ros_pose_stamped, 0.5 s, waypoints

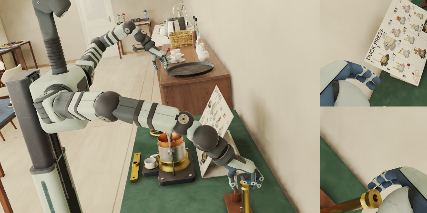R 670 -472 199, 0 0 -100, 100 -1 0, 44, tips 13 11 104, 20 68 105, 5 68 105, -8 34 55. L 448 369 382, 0 0 -100, -91 42 0, 39, tips 12 -14 104, 20 -65 106, 5 -65 105, -9 -34 56. Base. Camera 518 -1234 759, -6 94 -34, 99 1 -15
right_pose: {position: {x: 0.6696, y: -0.4722, z: 0.1989}, orientation: {x: -0.710, y: -0.704, z: 0.003, w: 0.001}}
right_gripper: {position: 0.0438}
right_thumb: {thumb_x: 0.0126, thumb_y: 0.0112, thumb_z: 0.1045}
right_index: {index_x: 0.0196, index_y: 0.0675, index_z: 0.1048}
right_middle: {middle_x: 0.0049, middle_y: 0.0676, middle_z: 0.1049}
right_ring: {ring_x: -0.0082, ring_y: 0.0335, ring_z: 0.0551}
left_pose: {position: {x: 0.4479, y: 0.3694, z: 0.3823}, orientation: {x: 0.538, y: -0.843, z: -0.001, w: 0.001}}
left_gripper: {position: 0.0387}
left_thumb: {thumb_x: 0.0125, thumb_y: -0.0137, thumb_z: 0.1044}
left_index: {index_x: 0.0196, index_y: -0.0650, index_z: 0.1056}
left_middle: {middle_x: 0.0054, middle_y: -0.0650, middle_z: 0.1053}
left_ring: {ring_x: -0.0086, ring_y: -0.0337, ring_z: 0.0555}
base: {forward: 0.0000, left: 0.0000, turn_left: 0.000}

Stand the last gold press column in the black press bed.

right_pose: {position: {x: 0.6702, y: -0.4705, z: 0.1991}, orientation: {x: -0.707, y: -0.707, z: 0.002, w: 0.001}}
right_gripper: {position: 0.0445}
right_thumb: {thumb_x: 0.0127, thumb_y: 0.0106, thumb_z: 0.1045}
right_index: {index_x: 0.0196, index_y: 0.0677, index_z: 0.1049}
right_middle: {middle_x: 0.0048, middle_y: 0.0677, middle_z: 0.1049}
right_ring: {ring_x: -0.0082, ring_y: 0.0335, ring_z: 0.0552}
left_pose: {position: {x: 0.4483, y: 0.3692, z: 0.3822}, orientation: {x: 0.538, y: -0.843, z: -0.001, w: 0.001}}
left_gripper: {position: 0.0393}
left_thumb: {thumb_x: 0.0127, thumb_y: -0.0140, thumb_z: 0.1045}
left_middle: {middle_x: 0.0053, middle_y: -0.0652, middle_z: 0.1054}
left_ring: {ring_x: -0.0086, ring_y: -0.0337, ring_z: 0.0556}
base: {forward: 0.0002, left: -0.0001, turn_left: 0.000}
